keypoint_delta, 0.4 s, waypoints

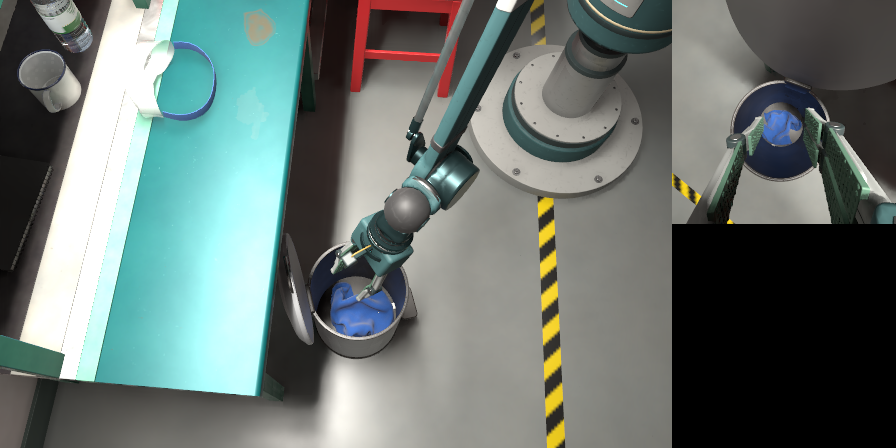R 18 1272 339, -31 94 -17, -53 -2 85, 70. Camera 1720, -2 94 35, 100 2 0

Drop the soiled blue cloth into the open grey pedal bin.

R515358507471486485468482483
